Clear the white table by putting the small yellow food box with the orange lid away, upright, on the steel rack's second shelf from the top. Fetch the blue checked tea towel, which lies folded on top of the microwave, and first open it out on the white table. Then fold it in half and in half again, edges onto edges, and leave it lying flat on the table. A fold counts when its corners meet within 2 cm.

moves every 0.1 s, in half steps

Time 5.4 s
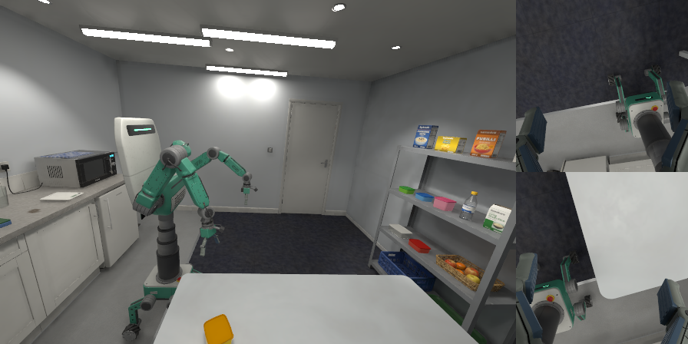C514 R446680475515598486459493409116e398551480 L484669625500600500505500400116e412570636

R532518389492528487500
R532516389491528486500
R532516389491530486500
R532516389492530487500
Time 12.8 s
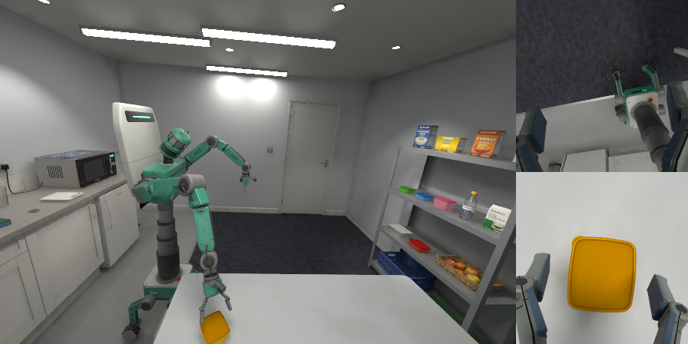C514 R469697400524588460414501450100e426578458 L480646624500600500505500400116e409547636

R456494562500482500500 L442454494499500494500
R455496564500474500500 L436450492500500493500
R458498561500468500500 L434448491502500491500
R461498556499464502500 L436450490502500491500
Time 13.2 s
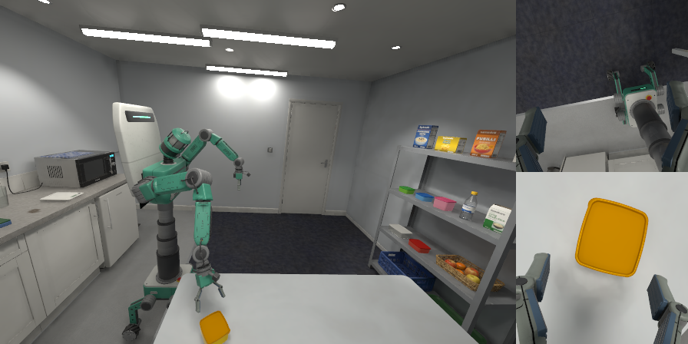C514 R460697413532588465425501434100e430576472 L467637622506600501504500400116e397534635

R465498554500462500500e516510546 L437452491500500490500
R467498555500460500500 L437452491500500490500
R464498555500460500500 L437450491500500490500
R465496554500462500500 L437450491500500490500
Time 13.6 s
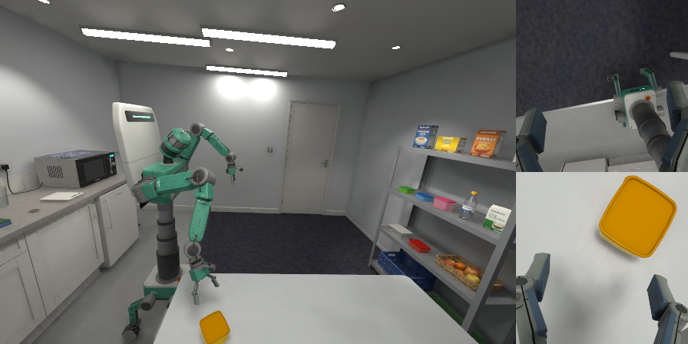C514 R453697424540588475446501416100e433577481 L455627620514599501504500400116e381524633

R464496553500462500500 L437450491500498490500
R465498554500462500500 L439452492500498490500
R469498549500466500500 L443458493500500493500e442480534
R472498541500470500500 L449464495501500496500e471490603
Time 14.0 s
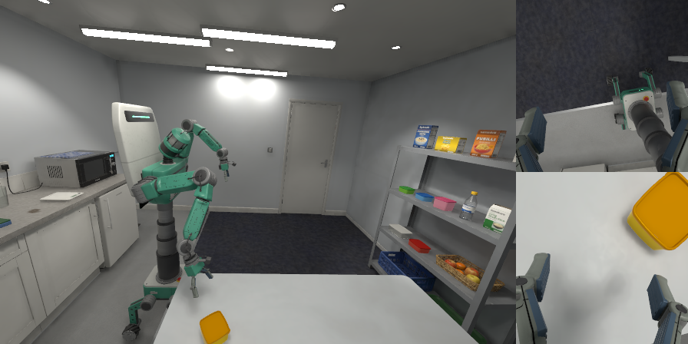C514 R447698434545588486469501405100e434579487 L443618618521598502505501400116e364518634

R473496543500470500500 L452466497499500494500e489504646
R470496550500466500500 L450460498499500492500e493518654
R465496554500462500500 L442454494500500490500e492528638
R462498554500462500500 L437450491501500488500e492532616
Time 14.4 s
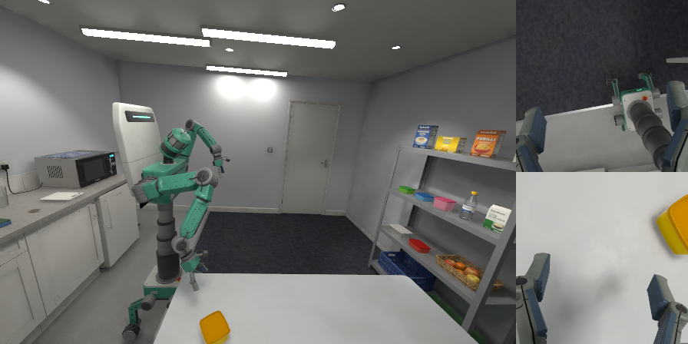C514 R441697444547588497493500400100e435581490 L432610616527596501505500400116e360520664

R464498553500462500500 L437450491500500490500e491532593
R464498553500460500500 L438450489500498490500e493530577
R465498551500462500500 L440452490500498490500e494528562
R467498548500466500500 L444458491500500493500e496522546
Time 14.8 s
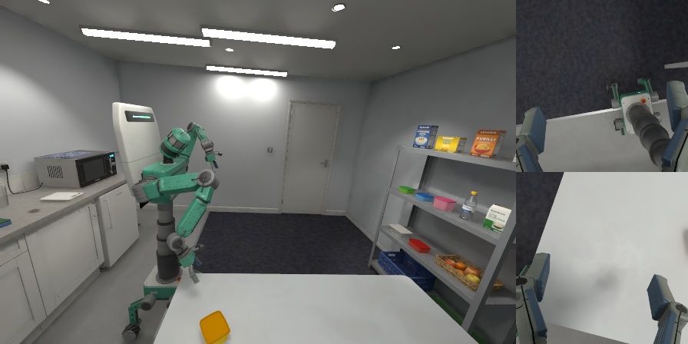C514 R434698454546588509520500402100e436584494 L420600614535594502506500400116e357526681

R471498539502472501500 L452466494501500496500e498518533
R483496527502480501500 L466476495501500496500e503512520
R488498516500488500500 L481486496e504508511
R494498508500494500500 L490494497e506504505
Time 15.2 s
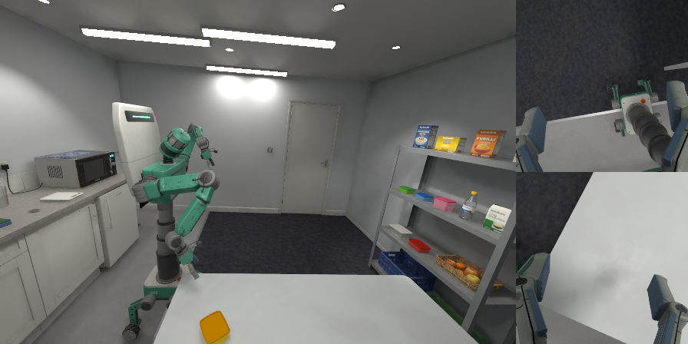C514 R430698459544588515533500405100e437585497 L414596613538593502506500400116e356529686

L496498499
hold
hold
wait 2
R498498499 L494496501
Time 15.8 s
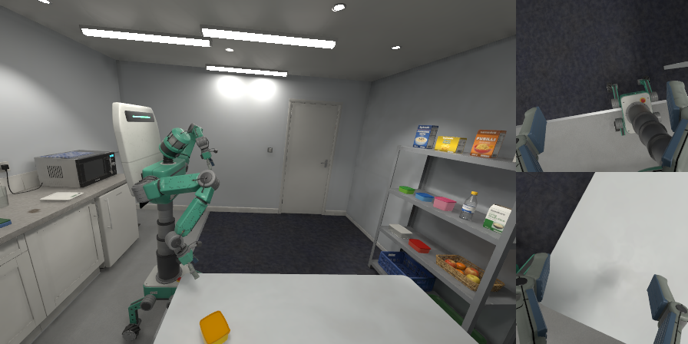C514 R430698459544588516533500406100e437586497 L414596613537593502506500400116e356529686

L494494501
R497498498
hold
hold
